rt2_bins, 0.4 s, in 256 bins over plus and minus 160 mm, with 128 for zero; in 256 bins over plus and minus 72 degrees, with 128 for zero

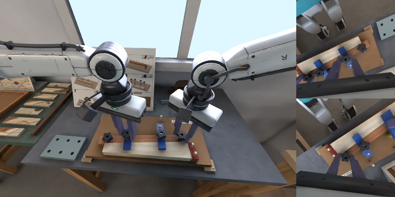R 367 -113 70, 0 0 -100, 68 73 0, 34. L 357 83 88, 0 0 -100, 31 95 0, 34. Base. Camera 153 3 440, 74 3 -67, 3 -100 0

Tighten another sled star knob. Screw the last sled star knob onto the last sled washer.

0 128 128 128 128 128 63 199 128 128 128 128 128 53 200 128 128 128
